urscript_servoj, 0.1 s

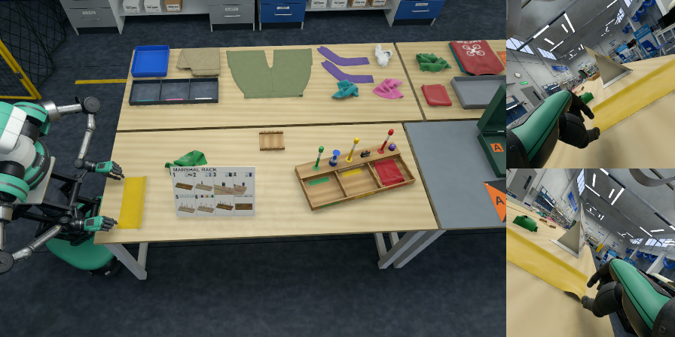R joints 33 80 -81 133 -47 -56 119, 414 -226 39, 59 10 -80, 81 0 59, 9, tips 15 30 124, 15 63 125, 7 44 74, -10 41 66, -22 39 60. L joints 76 38 -124 128 -25 -93 119, 408 55 40, 58 -10 -81, -81 0 -59, 9, tips 15 -30 124, 15 -63 125, 7 -43 74, -10 -41 66, -21 -39 59. Torso joints 260. Base. Camera 1101 -983 1725, 3 53 -84, 100 -4 0
servoj([0.5699, 1.3964, -1.4058, 2.3164, -0.8177, -0.9744, 2.0694]) # right
rq_move(231) # right
set_thumb([0.015, 0.030, 0.124]) # right
set_index([0.015, 0.063, 0.125]) # right
set_middle([0.007, 0.044, 0.074]) # right
set_ring([-0.010, 0.041, 0.066]) # right
set_little([-0.022, 0.039, 0.060]) # right
servoj([1.3192, 0.6611, -2.1583, 2.2398, -0.4406, -1.6170, 2.0788]) # left
rq_move(232) # left
set_thumb([0.015, -0.030, 0.124]) # left
set_index([0.015, -0.063, 0.125]) # left
set_middle([0.007, -0.043, 0.074]) # left
set_ring([-0.010, -0.041, 0.066]) # left
set_little([-0.021, -0.039, 0.059]) # left
set_torso([0.260])
set_base([0.000, 0.000, 0.0000])

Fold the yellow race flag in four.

servoj([0.5868, 1.4396, -1.3879, 2.3722, -0.7337, -0.9560, 2.0224]) # right
rq_move(229) # right
set_thumb([0.015, 0.029, 0.124]) # right
set_ring([-0.010, 0.040, 0.066]) # right
servoj([1.3381, 0.6831, -2.1322, 2.2898, -0.3898, -1.6142, 2.0459]) # left
rq_move(230) # left
set_index([0.015, -0.064, 0.125]) # left
set_middle([0.007, -0.044, 0.074]) # left
set_base([0.000, 0.000, -0.0003])
